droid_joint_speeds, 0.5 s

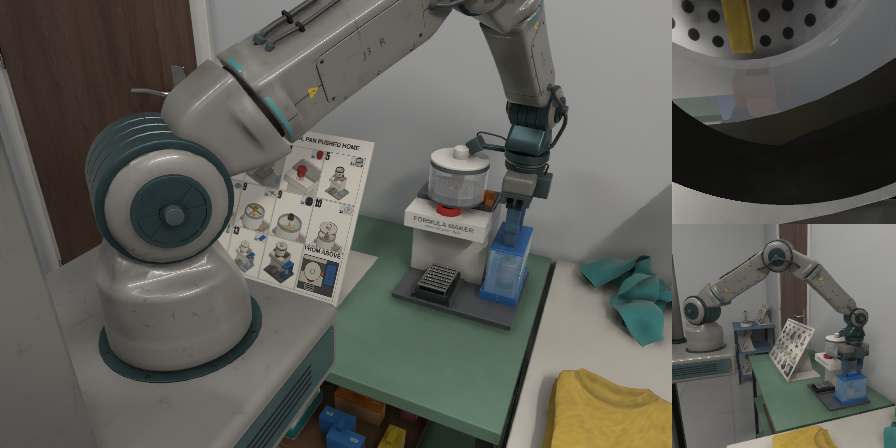R joints 36 56 19 81 -21 47 -100, 607 -254 130, 0 0 -100, 100 -1 0, 56. Torso joints 615. Base. Camera -263 -343 582, 79 40 -47, 45 -89 0

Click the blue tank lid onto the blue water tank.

[0.02, -0.08, 0.02, 0.00, 0.02, 0.07, -0.02, 0.45, 0.000, 0.000, 0.000, 0.000]
